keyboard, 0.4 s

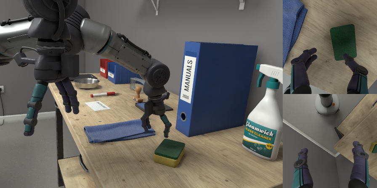R -127 135 334, 0 100 0, 31 0 95, 83, tips 0 -50 96, 8 49 97, -8 49 97. L 59 260 592, 13 97 19, 78 2 -63, 50, tips 0 31 96, 8 -30 97, -8 -30 97. Camera 337, 2 26 97, 100 -6 0

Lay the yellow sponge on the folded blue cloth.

L> d28 r1 s9 q6 l2 z30 thumb 0 13 0 index 0 -13 0 middle 0 -13 0
